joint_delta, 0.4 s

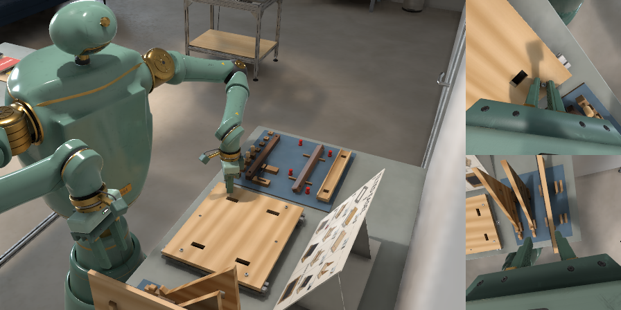R joints 95 59 -71 112 127 -119 77, 472 -279 315, 26 5 -97, 27 -96 2, 45. L joints 41 72 -67 131 88 -94 -46, 302 305 49, 2 0 -100, -73 68 -1, 16. Torso joints 391. Base. Camera 1084 -680 1037, -51 65 -56, 78 63 2

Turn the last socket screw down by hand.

L499497503498503491796500 B500500500
